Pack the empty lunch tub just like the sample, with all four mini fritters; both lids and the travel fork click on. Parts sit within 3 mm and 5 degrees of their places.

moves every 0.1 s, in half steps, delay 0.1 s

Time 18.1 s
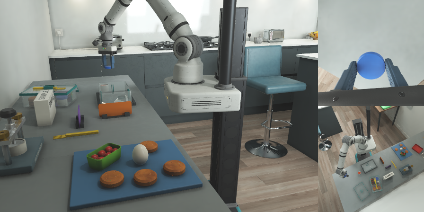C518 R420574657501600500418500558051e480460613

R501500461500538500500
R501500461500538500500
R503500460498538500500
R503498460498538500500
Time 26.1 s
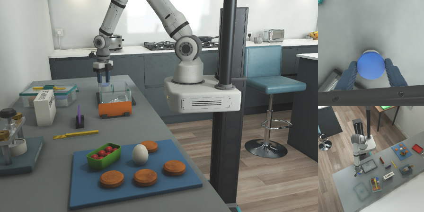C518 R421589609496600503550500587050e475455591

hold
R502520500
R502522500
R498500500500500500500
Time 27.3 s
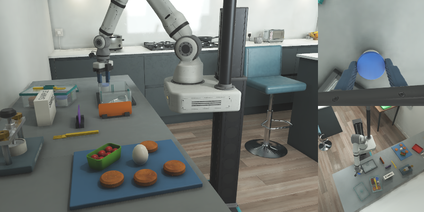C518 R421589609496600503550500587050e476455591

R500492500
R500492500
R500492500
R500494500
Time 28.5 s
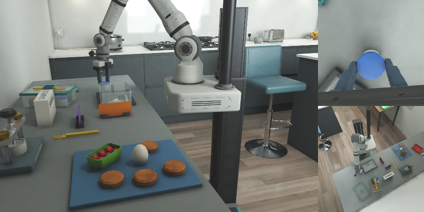C518 R421587609496600503550500587050e477454590

R500466500
R500456500
R501444498500502498500
R503436495
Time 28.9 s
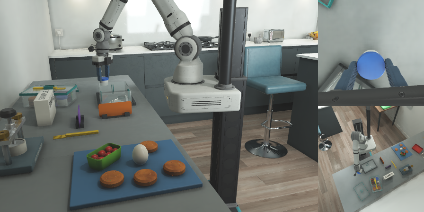C518 R421580609496600503550500587050e481451589

R508438490
R514448482
R520460471
R526468463
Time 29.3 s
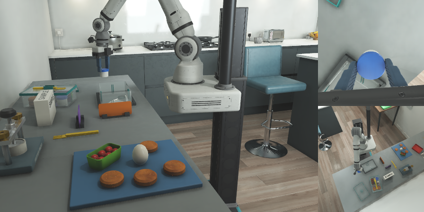C518 R423568606496600503551499586050e490446586

R533476455
R538484450
R536490451498500500500
R531492458
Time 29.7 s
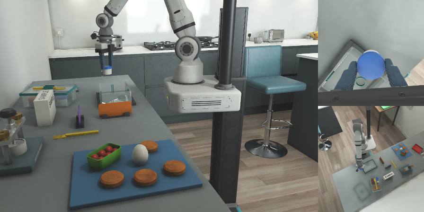C518 R430563597496600503551499586050e498442581

R524492470
R515494478500500500500
R507498488
hold
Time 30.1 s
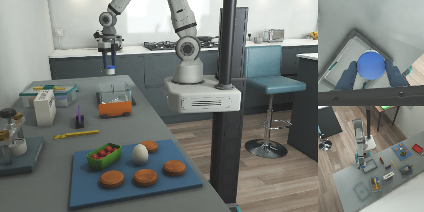C518 R435562591496600503551500586050e504440578

hold
hold
hold
R507504496
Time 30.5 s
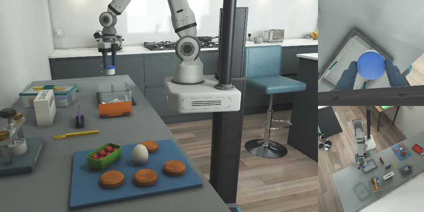C518 R435562590496600502551500586050e504440578

R514508491
R523514484
R528518481
R532520480
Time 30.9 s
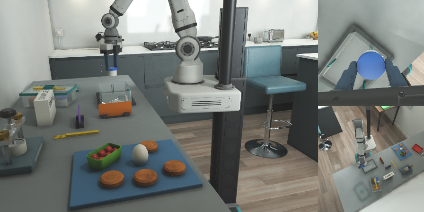C518 R438564588496600503551500586050e505440577

R534520480
R527516483500500502500
R520512487
R511506493
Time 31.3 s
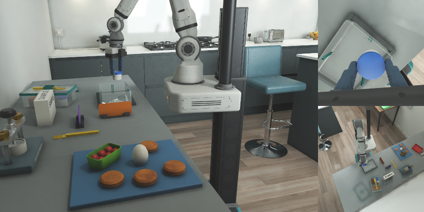C518 R444568585495600503551500586050e507439576

hold
hold
R500506500500498500500
R500514500502496500500
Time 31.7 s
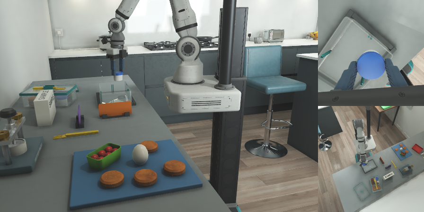C518 R445569584495600503551500586050e508439576

R502524500503492497500
R501530498503492497500
R501532498503492497500
R501530498504492499500
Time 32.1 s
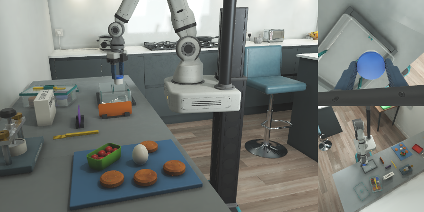C518 R445574584496600505546498589050e503440576

R502526500504492499500
R501518498502494500500
R502510500
R502502500
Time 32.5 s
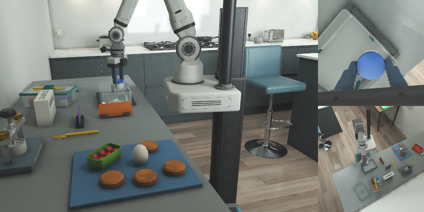C518 R445579583497600506542495591050e498442576

hold
hold
hold
R500502500
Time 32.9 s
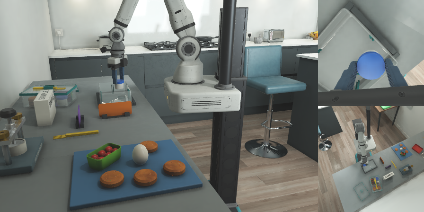C518 R446579583497600506542496591050e497442576

R500506500
R500508500
R500508500
R500508500
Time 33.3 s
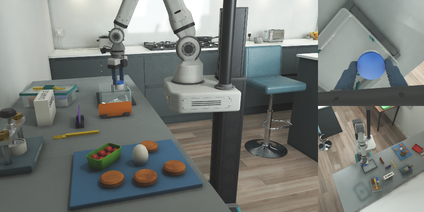C518 R446581583497600506542496591050e496443576

R500508502
R499508502
R498506500502500500500
R500506500
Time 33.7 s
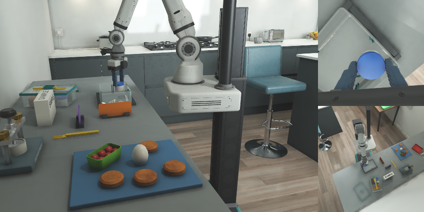C518 R445582584497600506542495591050e494443576

R500508500
R500508500
R500508500
R500508500
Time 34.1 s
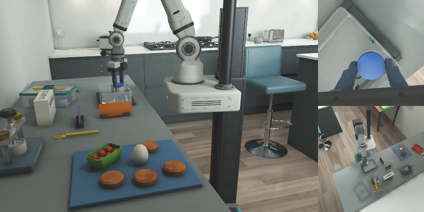C518 R445584584497600507542495591050e493444576

R500508500
R500506500
R500506500500502500500
R500508502
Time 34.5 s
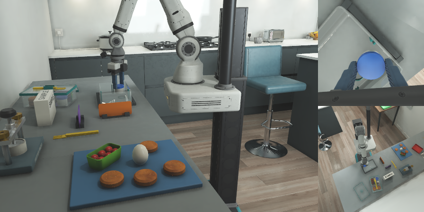C518 R445586584497600507542495591050e491445576

R500508502
R502508501
R502506501
R500506502
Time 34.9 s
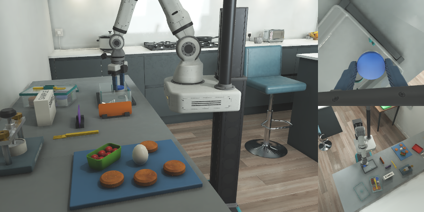C518 R446587584497600507543495590050e489446576

R500508500
R500508500
R500500500
hold
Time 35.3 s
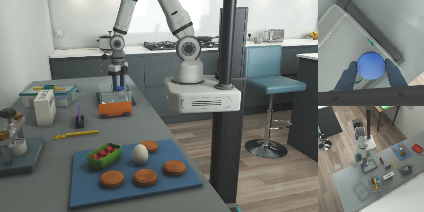C518 R446588584497600507543495590050e488446576

R500500500
hold
hold
hold
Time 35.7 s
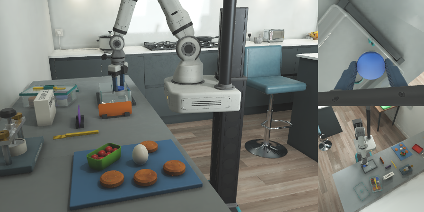C518 R446588584497600507543495590050e488446576

R502500500
R504500499
hold
hold
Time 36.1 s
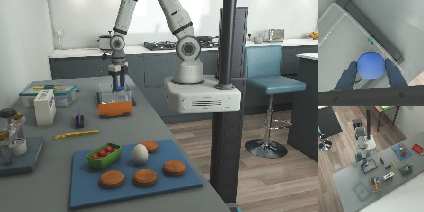C518 R446588584497600507543495590050e488446576

hold
R500500500500500500514
R500500500500500500505
hold
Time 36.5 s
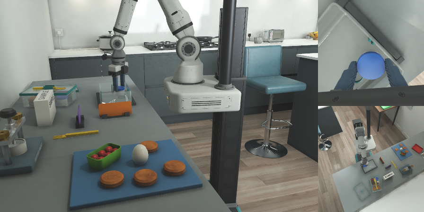C518 R446588584497600507543495590050e488446576

hold
hold
hold
hold
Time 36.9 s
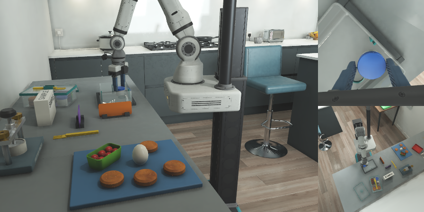C518 R446588584497600507543495590055e488446576

hold
R500484500
R500468498
R499450496
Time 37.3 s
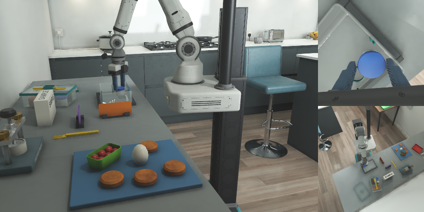C518 R446586584497600507543495590055e489446576

R499436494500500500503
R501416487
R505406476500498500500
R511418458500494500500
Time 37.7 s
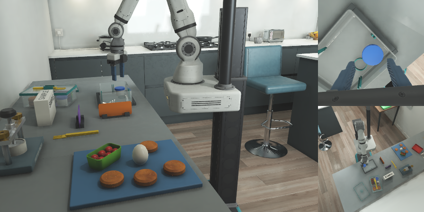C518 R446572582497600507543495590058e502440575

R517440439500486498500
R522470419500478498500
R529492405500472498503
R532502398499468496500
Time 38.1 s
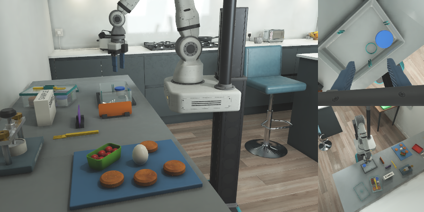C518 R450561568496600507532494595058e517437572

R531504396497468497504
R531504394498468499500
R533506394498468499500
R533506394497466497500
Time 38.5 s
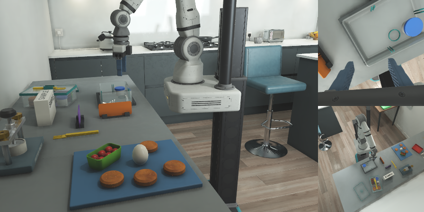C518 R456561547496600506509494599062e520437568

R531506394497466497500
R531504394497468497503
R530504392498468499504
R530504392498468499500
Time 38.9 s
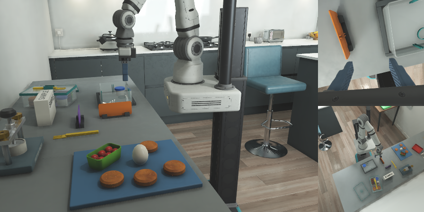C518 R463562525497600505486495599066e518437563

R531504394497468497500
R531504394497468497500
R530504392497466497500
R530506392498466499503
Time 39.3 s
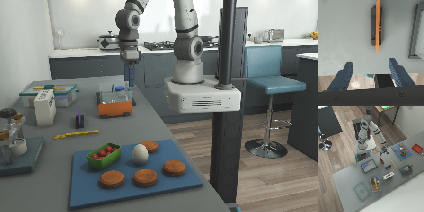C518 R469562504497600503464496593066e515439554

R531506394498468499500
R531506396497468497500
R531504394499468496500
R531504394500468498500
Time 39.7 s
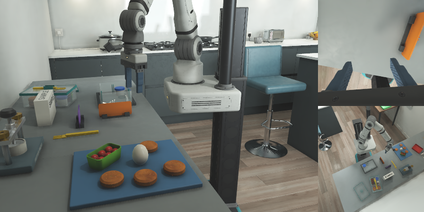C518 R476563482498600502443497582069e513443542

R533504394498468499503
R534504398498466499500
R531504396497466497500
R531504394499468496500
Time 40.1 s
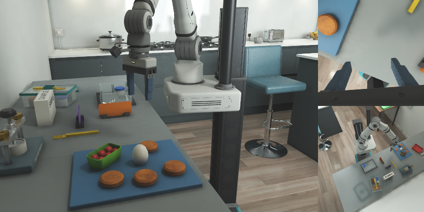C518 R482564460498600502425498566072e513448529

R529504397498470499500
R527502412498472499500
R524502427498476499503
R516502445500482498500
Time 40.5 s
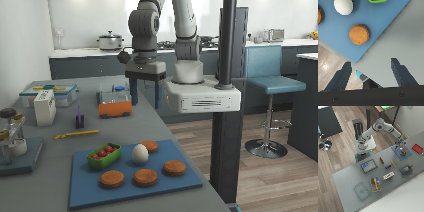C518 R488564441500600501413499549072e513456516

R511502460500488500500
R506500480498494500500
R503498493
hold
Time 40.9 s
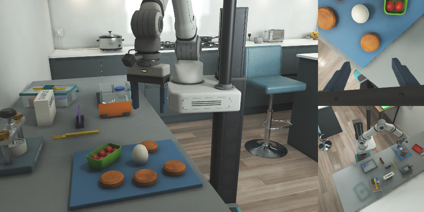C518 R491565433500600500409500542075e514460511

hold
hold
R500500500
hold
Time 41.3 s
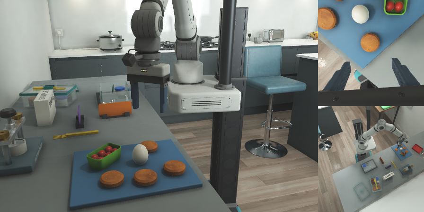C518 R490564433500600500409500542075e514459511

hold
R498512499500504500500
R497528495500508500497
R496546491502510500500
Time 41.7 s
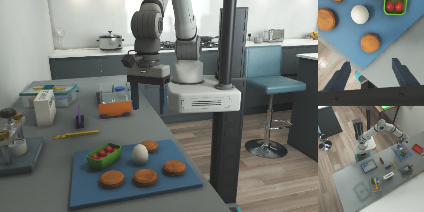C518 R490566433500600500410500544075e513460511

R495556489502514500500
R495564489500516500500
R495562489500516498500
R496552491500512498500
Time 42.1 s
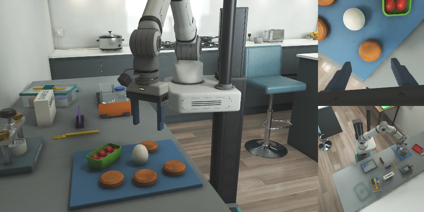C518 R489578431500600501415500553072e512466505

R496538493500510500500
R499520496498506500497
hold
hold
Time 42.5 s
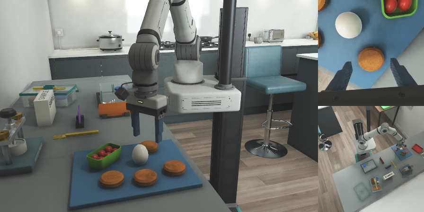C518 R489585430501600501419501558069e510470501

hold
hold
hold
R500504500
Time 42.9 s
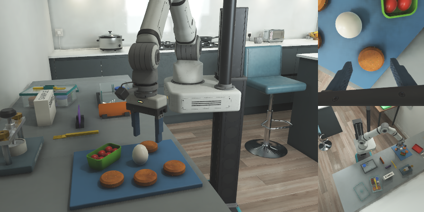C518 R489585430501600500419501558069e510470501

R500510500
R500520500500500502500
R500524502
R502528501
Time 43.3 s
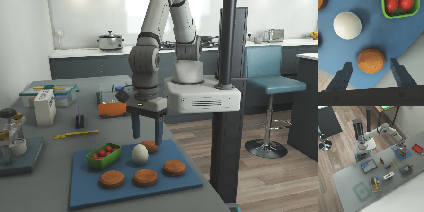C518 R489588430500600500418500558069e510471500

R500526502
R500520500
R500514500
R500508500
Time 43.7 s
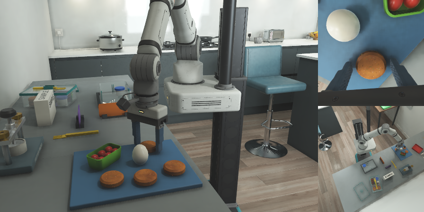C518 R489592430500600501418500558069e509474498

hold
hold
hold
R500500500500498500497
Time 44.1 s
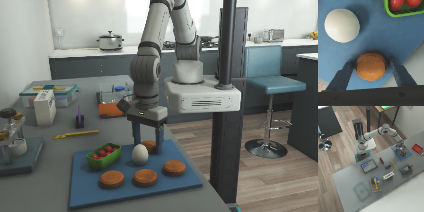C518 R489593430500600500418500558069e509474497

R500500500500498500496
hold
R500500500500500500497
hold
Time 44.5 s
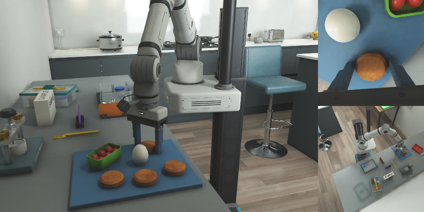C518 R489593430500600501418500557062e509474497

R500500500500500500497
hold
R500498502500500500497
hold
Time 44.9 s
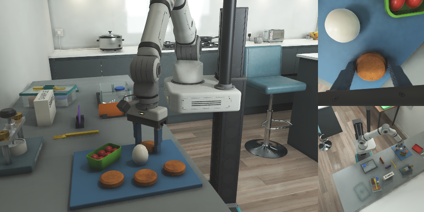C518 R489593430500600501418500557056e509474497

R500500500500500500497
hold
hold
R500500500
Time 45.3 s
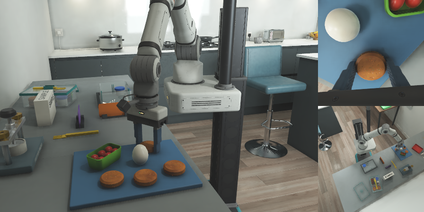C518 R489593430500600501418500557055e509474497

hold
hold
R500486500
R500470500
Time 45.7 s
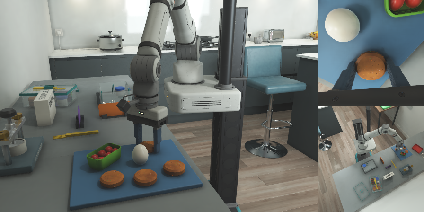C518 R489593430500600501418500557054e509474498

R500448500
R500434502
R497424507
R496422517
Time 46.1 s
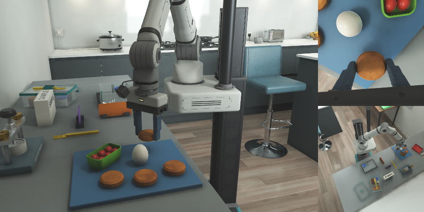C518 R489582430500600500418500557054e510469501

R491436539
R483456561500502498500
R478476581
R472490593500500498500
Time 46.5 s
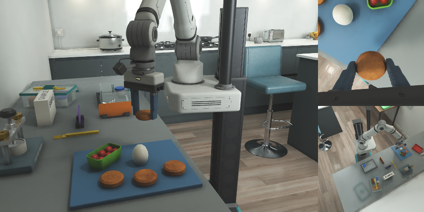C518 R486570439501600500418501558054e511460511

R472496599500500498500
R470498601500500498500
R471500603500500498500
R473502603499500496500
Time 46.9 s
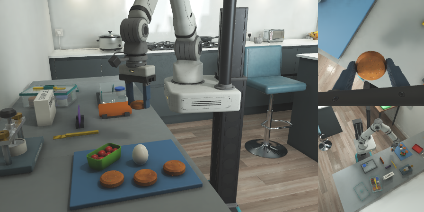C518 R480569460502600499418503558054e510452524

R472502601
R470502601500502498500
R472500601500502498500
R472500601498500499500
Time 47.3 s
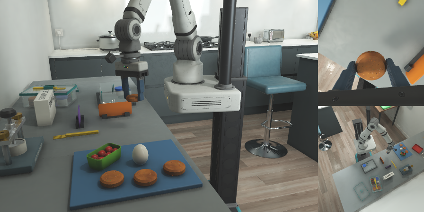C518 R474570481504600497419505558054e508446536

R472500601498500499500
R472500601
R470500601501500498500
R470502601500500498500
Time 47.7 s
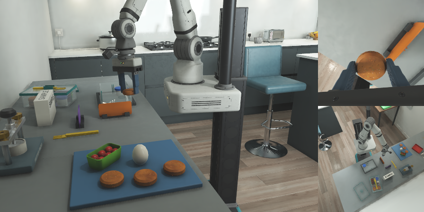C518 R469570502506600496419507558054e508442548

R471500603500502498500
R471500603500502498500
R470500601
R470502601500500498500
